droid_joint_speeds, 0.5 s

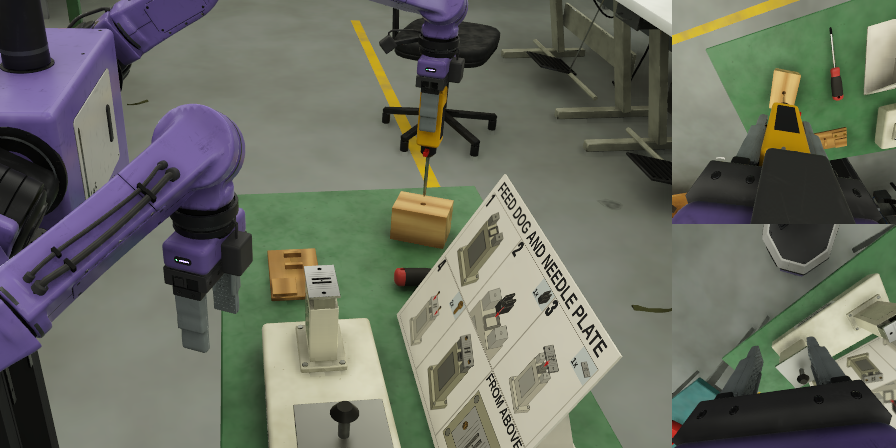R joints 150 94 55 137 51 142 -167, 319 -328 272, 0 0 -100, 36 93 0, 62. L joints 128 3 -3 53 27 -89 2, 646 284 247, 0 0 -100, -35 -94 0, 46. Torso joints 729. Base. Camera 424 -1017 812, 4 85 -52, 100 -3 2

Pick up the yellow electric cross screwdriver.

[0.00, 0.00, 0.00, 0.00, 0.00, 0.00, 0.00, 0.34, 0.06, -0.01, 0.00, 0.09, -0.01, 0.04, -0.01, 0.61, 0.000, 0.000, 0.000, 0.000]
